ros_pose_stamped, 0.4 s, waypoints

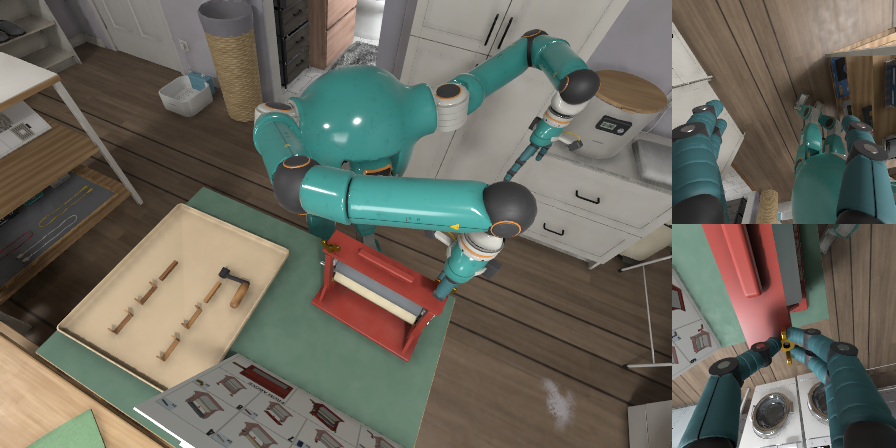R 541 5 237, 0 0 -100, -58 82 0, 5, tips 0 -11 145, 12 10 146, -12 12 147. L 240 420 182, 0 0 -100, 42 -91 0, 126, tips 0 75 145, 12 -74 147, -12 -74 147. Base. Camera 727 -286 782, -55 19 -81, 26 96 5
right_pose: {position: {x: 0.5410, y: 0.0046, z: 0.2374}, orientation: {x: 0.302, y: -0.953, z: 0.000, w: 0.002}}
right_gripper: {position: 0.0051}
right_thumb: {thumb_x: 0.0000, thumb_y: -0.0110, thumb_z: 0.1449}
right_index: {index_x: 0.0115, index_y: 0.0100, index_z: 0.1458}
right_middle: {middle_x: -0.0115, middle_y: 0.0123, middle_z: 0.1467}
left_pose: {position: {x: 0.2399, y: 0.4202, z: 0.1823}, orientation: {x: 0.976, y: 0.217, z: 0.000, w: 0.001}}
left_gripper: {position: 0.1261}
left_thumb: {thumb_x: 0.0000, thumb_y: 0.0751, thumb_z: 0.1454}
left_index: {index_x: 0.0115, index_y: -0.0741, index_z: 0.1465}
left_middle: {middle_x: -0.0115, middle_y: -0.0741, middle_z: 0.1465}
base: {forward: 0.0000, left: 0.0000, turn_left: 0.000}

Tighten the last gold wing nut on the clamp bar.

right_pose: {position: {x: 0.5387, y: 0.0042, z: 0.2386}, orientation: {x: -0.126, y: -0.992, z: 0.002, w: -0.002}}
right_gripper: {position: 0.0000}
right_thumb: {thumb_x: 0.0000, thumb_y: 0.0039, thumb_z: 0.1380}
right_index: {index_x: 0.0115, index_y: 0.0012, index_z: 0.1419}
right_middle: {middle_x: -0.0115, middle_y: -0.0025, middle_z: 0.1408}
left_pose: {position: {x: 0.2400, y: 0.4201, z: 0.1820}, orientation: {x: 0.976, y: 0.217, z: 0.000, w: 0.001}}
